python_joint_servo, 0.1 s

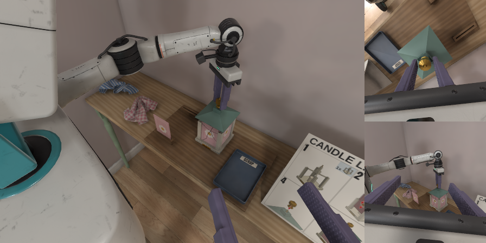R joints 0 38 67 141 -51 85 2, 278 -242 1266, 55 83 -7, 80 -55 -23, 128. L joints 94 3 -83 42 -93 98 -163, 603 67 1031, 0 0 -100, 38 92 0, 41. Torso joints 402. Base. Camera 140 -243 1519, 44 51 -74, 73 -68 -4
right.servo_j([-0.007, 0.668, 1.176, 2.469, -0.894, 1.475, 0.043])
right.gripper.move(0.128)
left.servo_j([1.638, 0.058, -1.445, 0.738, -1.618, 1.710, -2.851])
left.gripper.move(0.041)
torso.move(0.402)
base.move(0.000, 0.000, 0.000)

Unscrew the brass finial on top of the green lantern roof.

left.servo_j([1.638, 0.060, -1.445, 0.740, -1.618, 1.709, -2.883])
left.gripper.move(0.023)
